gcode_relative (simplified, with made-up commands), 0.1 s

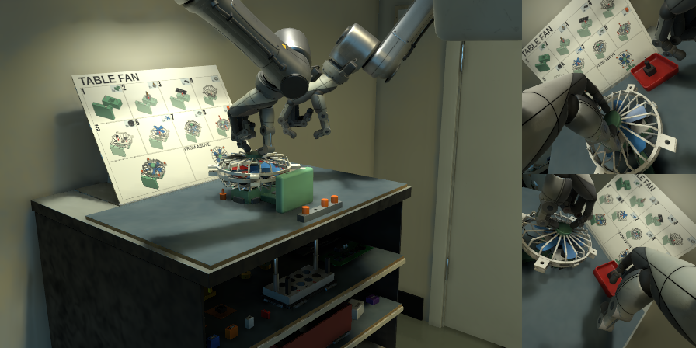R 647 -196 113, 0 1 -100, 79 61 1, 22, tips 15 24 122, 17 78 123, 7 47 80, -11 44 71. L 625 -26 106, 2 -1 -100, -99 -13 -2, 15, tips 16 -29 122, 18 -71 124, 7 -48 69, -11 -46 61. Camera -245 675 346, 75 -62 -25, -64 -77 -2

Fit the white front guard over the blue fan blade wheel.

T1 G91 G1 X0.0 Y0.0 Z0.0 A0.0 B0.0 C0.0 S22.6
T2 G91 G1 X-0.3 Y0.5 Z-1.2 A0.0 B0.0 C0.0 S0.0
